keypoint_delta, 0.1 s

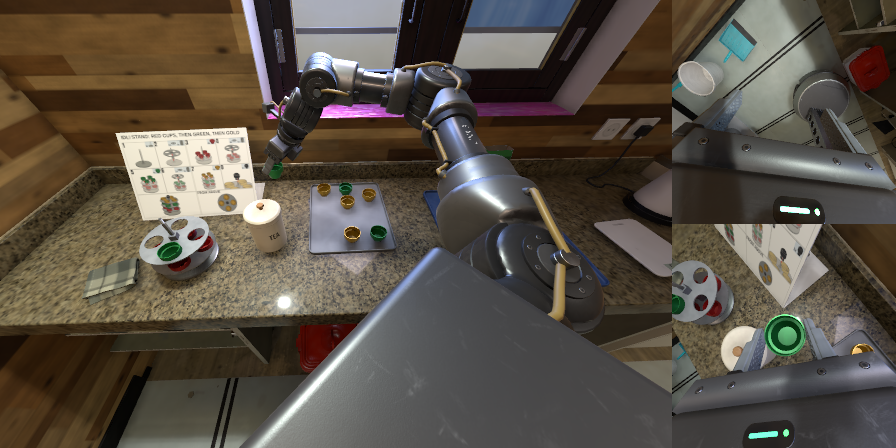R -188 368 587, -54 81 22, 38 0 92, 54. L -531 358 -183, 0 100 0, 73 0 68, 110. Base. Head -43 47. Camera 600, 0 73 68, 100 0 0

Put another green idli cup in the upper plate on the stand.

R448484473504498509496498491 L500500500500500500500500500 B500500500 E501500
